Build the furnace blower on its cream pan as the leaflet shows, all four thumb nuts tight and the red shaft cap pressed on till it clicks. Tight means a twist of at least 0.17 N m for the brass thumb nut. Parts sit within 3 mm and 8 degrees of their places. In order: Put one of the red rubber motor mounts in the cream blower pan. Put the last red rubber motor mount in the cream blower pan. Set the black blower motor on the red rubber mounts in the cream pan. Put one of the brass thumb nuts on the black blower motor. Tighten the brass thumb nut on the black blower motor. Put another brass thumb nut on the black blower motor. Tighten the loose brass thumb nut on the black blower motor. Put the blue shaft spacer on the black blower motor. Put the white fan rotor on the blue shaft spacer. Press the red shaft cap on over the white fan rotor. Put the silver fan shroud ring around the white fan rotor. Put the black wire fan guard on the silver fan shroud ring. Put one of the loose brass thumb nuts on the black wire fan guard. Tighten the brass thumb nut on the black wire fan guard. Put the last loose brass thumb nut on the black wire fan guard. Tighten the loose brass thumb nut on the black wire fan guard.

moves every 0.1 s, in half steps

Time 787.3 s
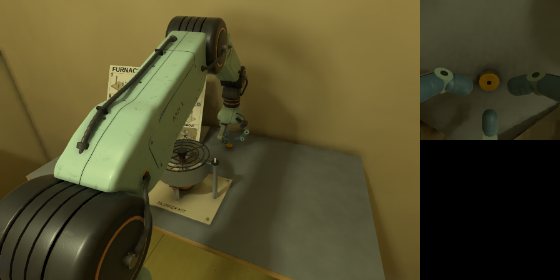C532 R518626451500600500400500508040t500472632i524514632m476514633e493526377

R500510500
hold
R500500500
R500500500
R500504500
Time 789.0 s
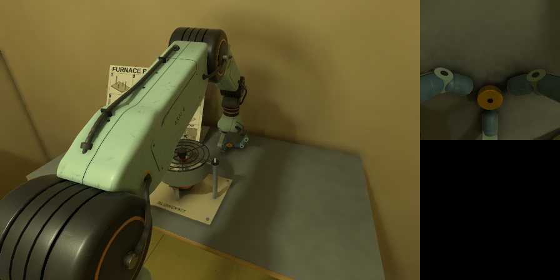C532 R518633451500600500400500508040t500472632i524514632m476514633e493530379

R500504500
R500504500
R500506500
R500508500
R500500500
Rt500500501i500500501
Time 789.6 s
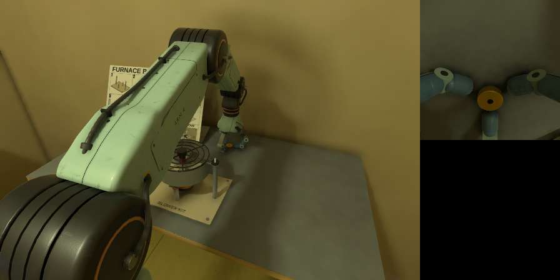C532 R518633451500600500400500508040t500472632i524514632m476514632e493531379

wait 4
R500500500
hold
hold
Rt500512500i490494500m510494500
Rt500503499i497498498m503498499
Rt500504497i493496496m507496496
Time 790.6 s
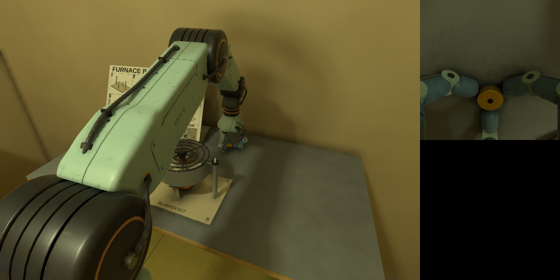C532 R518633451500600500400500508027t500479633i519511633m481511633e493531379

Rt500505496i491495494m509495494
Ri492495496
Rt500501502i503502503m497502503
Rt500498501i501500502m499501502
